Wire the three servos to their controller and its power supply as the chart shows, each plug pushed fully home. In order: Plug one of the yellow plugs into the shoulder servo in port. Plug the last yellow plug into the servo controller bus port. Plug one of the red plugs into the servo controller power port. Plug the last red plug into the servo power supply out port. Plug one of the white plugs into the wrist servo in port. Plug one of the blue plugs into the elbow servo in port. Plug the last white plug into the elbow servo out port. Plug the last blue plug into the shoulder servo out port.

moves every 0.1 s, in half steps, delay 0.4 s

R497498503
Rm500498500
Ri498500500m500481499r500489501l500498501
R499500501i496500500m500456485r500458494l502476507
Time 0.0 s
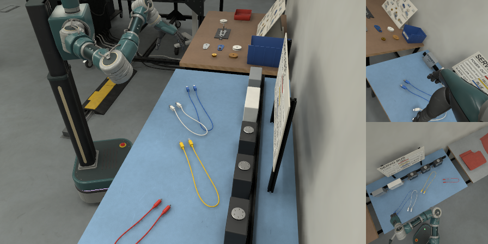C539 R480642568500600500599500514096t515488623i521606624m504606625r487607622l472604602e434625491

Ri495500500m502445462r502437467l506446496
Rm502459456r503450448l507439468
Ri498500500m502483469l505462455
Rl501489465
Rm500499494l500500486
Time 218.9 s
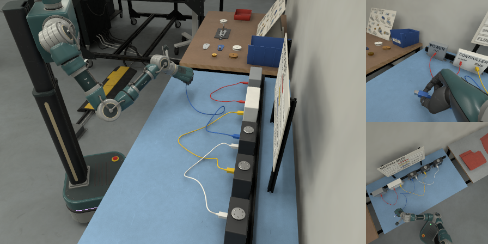C539 R500691574509587548600493494003t515533624i516556625m507545563r490542556l478542551e414679497

B504491500
B509480500
Rt502509498r500501500 B514469499
B517461499
B520455499
B521452500
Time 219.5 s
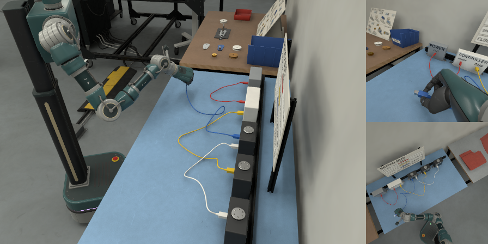C539 R501691573509587548600493494003t515533624i516556625m507545563r490542556l478542551e417679494

B522450500
B522451500
B520454499
B518460499
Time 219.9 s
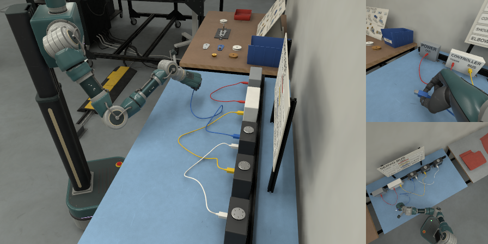C539 R510691559509587548600493494003t516532624i516556625m507545562r490543556l478542551e425679482

B514467500
B511476500
B506486500
hold
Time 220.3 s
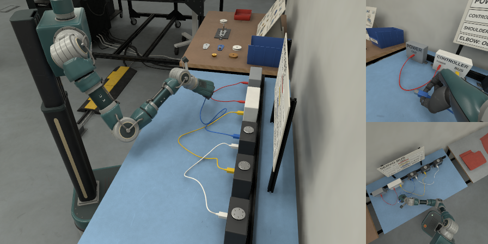C539 R525692537509587548600493494003t516532624i516556625m507545562r490543556l478542551e441679459

hold
hold
hold
hold
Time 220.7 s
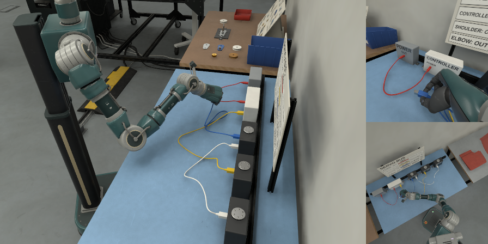C539 R531691529509587548600493494003t516532624i516556625m507545562r490543556l478542551e445679453

hold
hold
Ri501493497
hold
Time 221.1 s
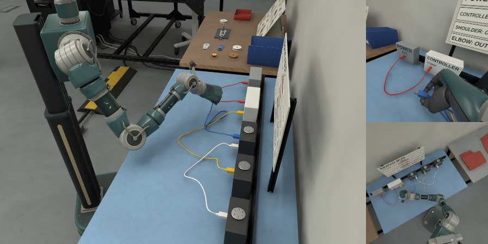C539 R530691530509587548600493494003t516532624i516556625m507545562r490543556l478542551e445679453

hold
R495488483510508504500
R491478459521516510500
R483480427534526518500
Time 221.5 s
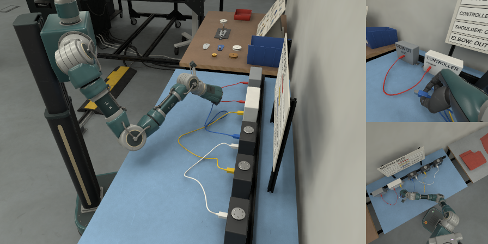C539 R530691530509587548600493494003t516533624i516556625m507545562r490543556l478542551e445679453

R477486403542532524500
R474494386545536527500t501510497i502491497
R476498382546536528500t501512496i502489496
R476502379545536529500t501514495i502487495
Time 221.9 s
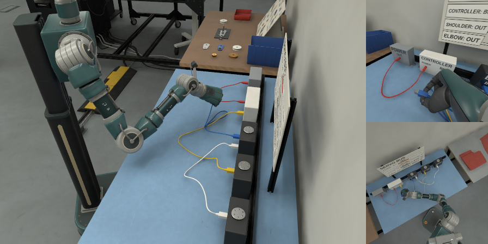C539 R529688522508580559598503482003t516533624i516557625m507545562r490543556l478542551e440680448

R476504379543536528500t501516494i502484494
R476506379542536529500t501513496i502486496
R476508379542534529500t502515495i503484494
R477510381542534529500t502517494i503482493
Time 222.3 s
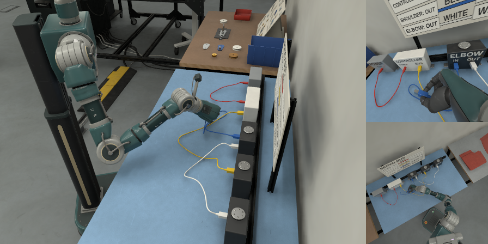C539 R524687497513558580587532463002t516534624i516557625m507545562r490543556l478542551e424681437

R477512381540534531500t502519493i504480491
R479512382539534532500t501513496i502487495r500501499
R482514382539534532500t501511497i502489496
R484516382539536532500t501509497i502491497
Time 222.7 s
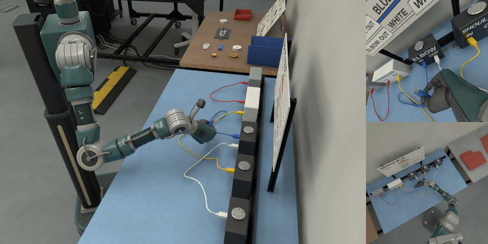C539 R520688470525535590566562457002t516534624i516556625m507545562r490543556l478542551e412681432

R484518382539536532500t501508497i502492497
R490518385539534535500i501492497
R496520391539534535500t501509497i501490496
R502520407536532532500t501511497i501488496
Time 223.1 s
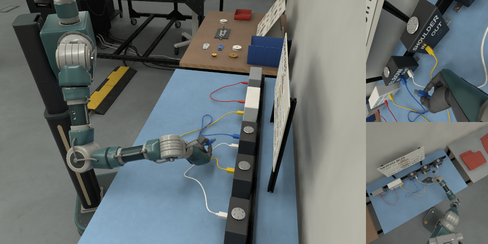C539 R517691444543517589537587466002t516533624i516556625m507545562r490543556l478542550e407679428

R507522427529528528500t501513496i502486495
R515520449519520520500t502516495i503484494
R518520469512512513500t501513496i502487495
R513512488507506507500t500508498i501492497
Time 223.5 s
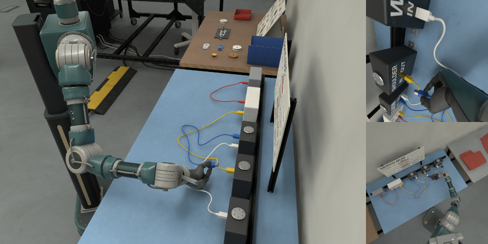C539 R517695420562505579507599488003t516533623i516556625m507545562r490543556l478542550e411675424

hold
Rt501508498
R497498500497500500500
hold
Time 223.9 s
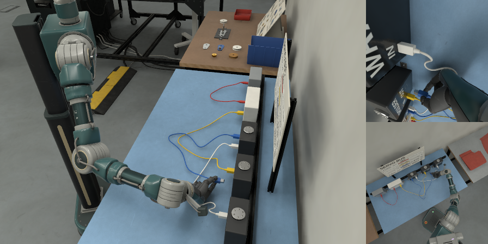C539 R521699412569504572495600499002t516534624i516557625m507545562r490543556l478542550e417673422

R503500500
R508504500497500497500
R513504499493498496500
R513504496493498496500
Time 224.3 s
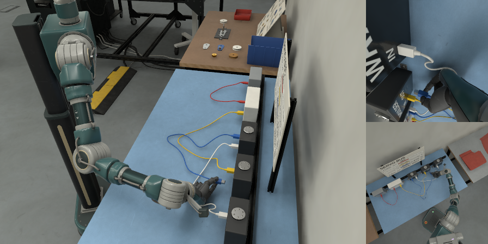C539 R521699412569505572495600498003t516533624i516557625m507545562r490543556l478542550e417673422

R514502495
R516500496499500499500
R514498498
R510498499
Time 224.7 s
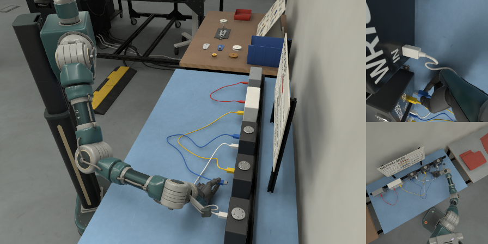C539 R524700411568506573497600495003t516533624i516557625m507545562r490543556l478542550e420672422

R506498500
R506498500
R507496499
R508496500
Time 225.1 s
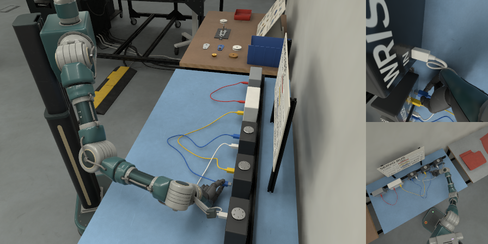C539 R527701410568506573498600494003t516533624i516557625m507545562r490543556l478542550e423671421

R506496500499500499500t503509497i502490497
Rt503511497i502488496
Rt504513496i503486495
R503496503500500500500t504515495i503483493
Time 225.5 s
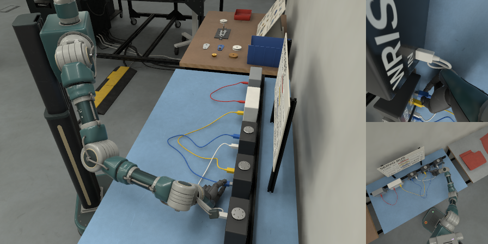C539 R529701410568506573497600494003t514533624i516557625m507545562r490543556l478542550e425670421

Rt505520492i504478490m500500501r500500501l500500501
R507494502t506532485i506467481r500499501
R511492500t507536481i508463478
R516488502t508536481i509462477
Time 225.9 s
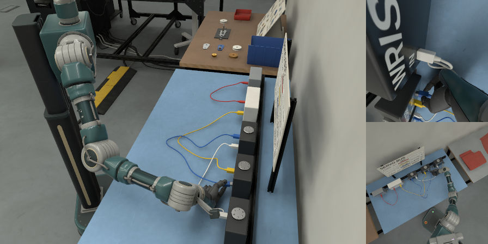C539 R529701410568506573498600494002t515534623i517557626m507545562r490543556l478542550e425670421

R518488502t508536481r500501499
R520486500i509461476
R523486501
Rt507534482m500500499
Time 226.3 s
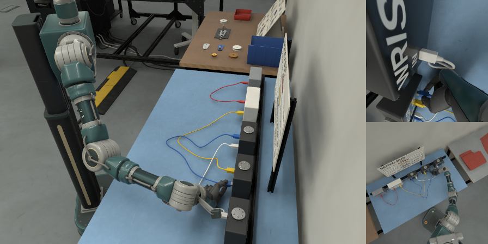C539 R530700410568506573497600494000t514536623i516557625m507545563r490543557l478542551e427669421

R516490502
hold
hold
R513490502
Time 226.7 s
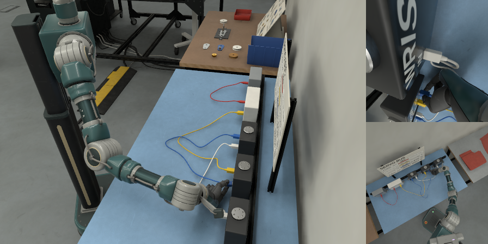C539 R532699410568507573497600494000t513537622i516558626m507545563r490544556l478542551e429668421

R516490502
R518490502
R523488501
hold
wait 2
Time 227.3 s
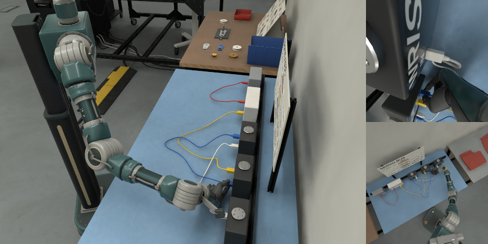C539 R532699409568507573496600494000t512538622i516558626m507545562r490544556l478542551e430668421

R510492502
R506494500
R501494501
R499496501
R499496501
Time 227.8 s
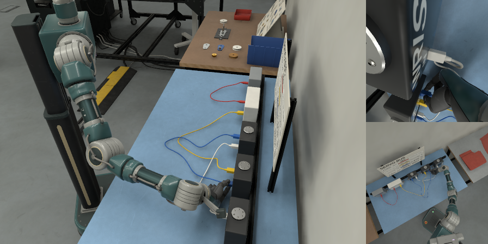C539 R533699409568507573496600494000t510539622i516559626m507545562r490544556l478542551e430668421

hold
hold
Rt504518493i504477491
Rt499500500i500499500
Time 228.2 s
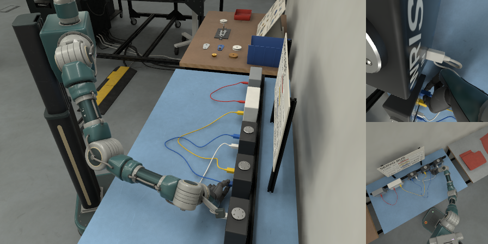C539 R532699409568507573497600494000t511538622i516559626m507545562r490544556l478542551e429668421

Rt500499500i499501500
Rt500499500i499501500
Rt500498499i499501499
Rt500498500i499502499
Rt502491501i499508499m500499504r500498503l501498502
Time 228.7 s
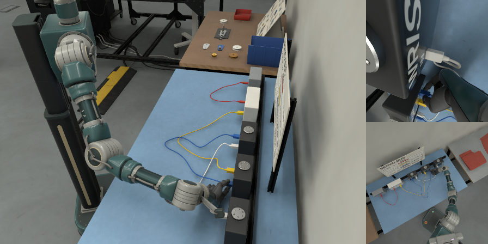C539 R532699409568506573497600494002t511536623i516561627m507545562r490544556l478542551e429668421

Rt503488502i500512499r500499503l500499503
Rt503489502i500508500m499499508r500498506l501498506
Ri500503500
Rm500500506l500500503
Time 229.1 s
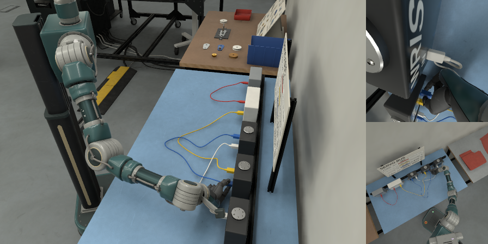C539 R532699409568506573498600494007t512533622i515565626m507545563r490543557l478541552e429668421

Ri500499500m500499503r500500502l500500502
Rm500500502r500500502
Rm500500502r500500502
Rr500500502l501500501
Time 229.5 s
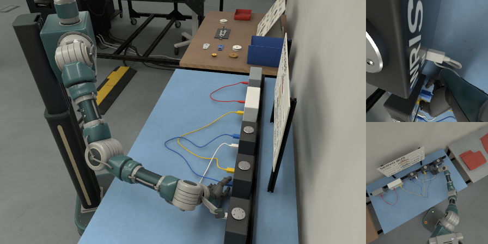C539 R532699409568506573498600494021t514522624i515573626m506544571r490541562l478539557e429668421

hold
R493496493r500499501
R488494476
R480490464
R474484467
R467466479
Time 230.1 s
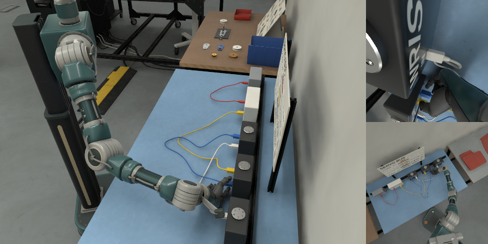C539 R532699409568506573498600494021t514522624i515572626m506543574r490541565l479539559e428668421

R460436496
R449418513
R437414521
R426418524
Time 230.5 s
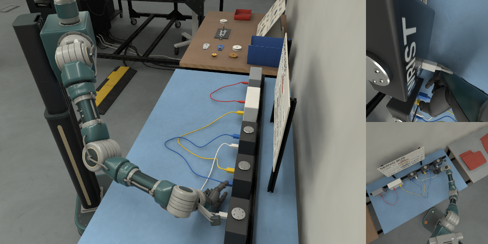C539 R527695402568506573498600494021t514522624i515572626m506543574r490540566l479539559e426666417

R420424524
R424436522
R437450521
R456468514
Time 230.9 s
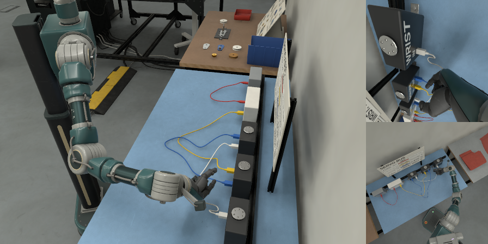C539 R515678405569506572497600494021t514522624i515572626m506543574r490540566l479539559e413668415

hold
R496498504
R500500503500498500500
hold
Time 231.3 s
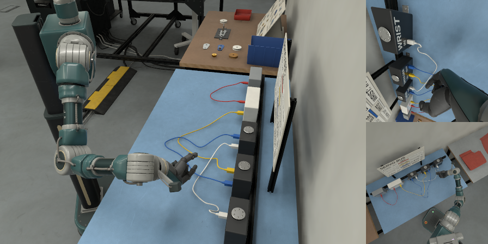C539 R501667408569506572498600494021t514522624i515572626m506543574r490540566l479539559e403669416

hold
hold
hold
hold
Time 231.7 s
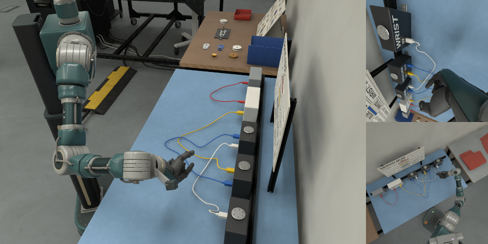C539 R501667408568506573498600494021t514522624i515572626m506543574r490540566l479539559e403669416

hold
hold
hold
hold
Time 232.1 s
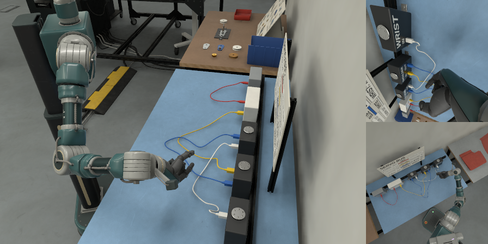C539 R501667408568506573498600494021t514522624i515572626m506543574r490540566l479539559e403669416

hold
hold
hold
hold
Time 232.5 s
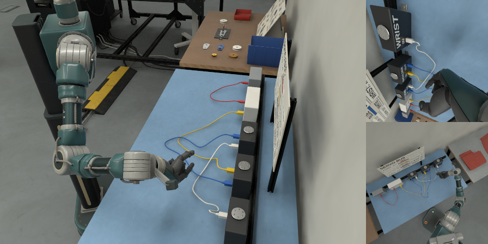C539 R501667408568506573498600494021t514522624i515572626m506543574r490540566l479539559e403669416

done
